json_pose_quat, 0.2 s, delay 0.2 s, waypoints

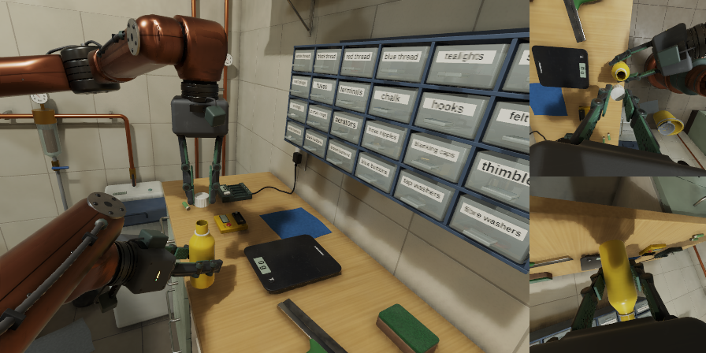R 620 -74 97, 76 42 -50, -48 88 0, 50. L 625 -47 242, 0 0 -100, -98 19 0, 28. Camera 522 -536 484, 41 83 -38, 91 -41 8
{"right": {"position": [0.620, -0.074, 0.097], "rotation": [0.484, -0.215, 0.839, 0.125], "gripper": 0.050}, "left": {"position": [0.625, -0.047, 0.242], "rotation": [0.001, 0.635, -0.772, 0.000], "gripper": 0.028}}

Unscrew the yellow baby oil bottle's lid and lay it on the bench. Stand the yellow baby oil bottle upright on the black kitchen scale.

{"right": {"position": [0.706, -0.069, 0.099], "rotation": [0.480, -0.216, 0.841, 0.124], "gripper": 0.041}, "left": {"position": [0.636, 0.003, 0.230], "gripper": 0.000}}
